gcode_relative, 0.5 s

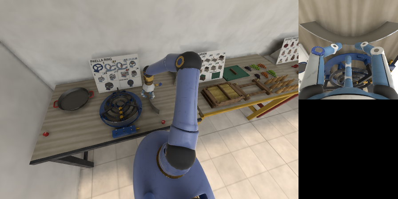R 554 -4 97, 0 0 -100, -84 54 0, 38, tips 0 -27 147, 24 14 147, -23 14 147. Base. Camera 11 132 808, 57 -15 -81, -25 -97 0

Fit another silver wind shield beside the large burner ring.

G91 G1 X-9.3 Y-4.7 Z-16.6
